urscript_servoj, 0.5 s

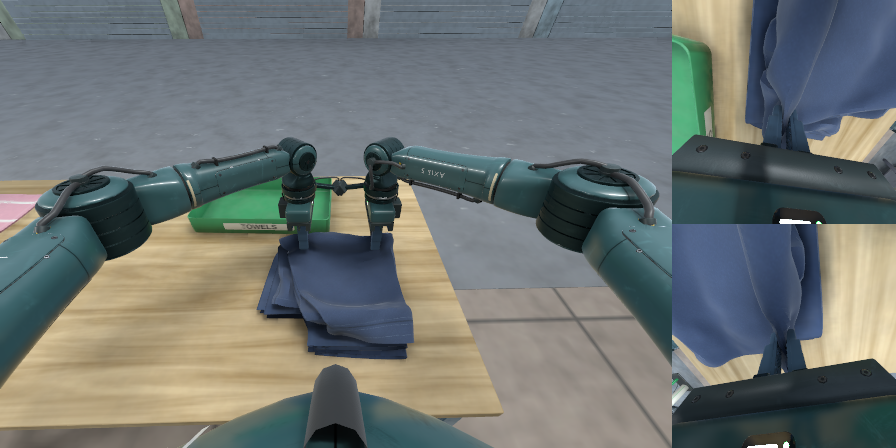R joints 84 15 -96 61 -87 85 -44, 547 -91 896, -11 0 -99, 99 0 -11, 9. L joints 81 13 -91 59 88 -87 -43, 549 73 896, -10 0 -99, -99 0 10, 8. Torso joints 411. Base. Head 0 42. Camera 113 0 1345, 74 0 -67, 0 -100 0
servoj([1.4669, 0.2678, -1.6754, 1.0690, -1.5105, 1.4843, -0.7764]) # right
rq_move(234) # right
servoj([1.4177, 0.2229, -1.5810, 1.0355, 1.5426, -1.5266, -0.7577]) # left
rq_move(237) # left
set_torso([0.411])
set_base([0.000, 0.000, 0.0000])
set_head([-0.0013, 0.7339])

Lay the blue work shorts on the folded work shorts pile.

servoj([1.4461, 0.2198, -1.6759, 0.9581, -1.5028, 1.4883, -0.8394]) # right
rq_move(243) # right
servoj([1.4011, 0.1715, -1.5786, 0.9150, 1.5513, -1.5341, -0.8271]) # left
rq_move(244) # left
